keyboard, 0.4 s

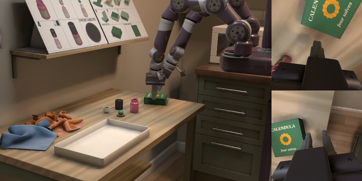R 147 500 2049, -39 92 4, 16 3 99, 30. L 111 504 1859, -1 99 15, 100 1 2, 0. Base. Camera 560, 1 25 97, 100 -3 0

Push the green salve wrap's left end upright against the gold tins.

R> d5 r37 w15 z40 L> d5 r37 s18 z54
